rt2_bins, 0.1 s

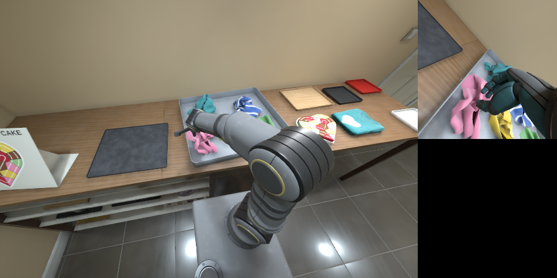R 459 138 168, 3 0 -100, 100 1 3, 14, tips 13 26 104, 18 53 105, 4 53 105. Base. Head -10 52. Camera 14 144 679, 61 -11 -79, -17 -98 0

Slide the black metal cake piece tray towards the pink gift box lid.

0 128 128 128 128 128 128 211 128 128 128 128 128 128 128 128 128 123 152 128 128 128
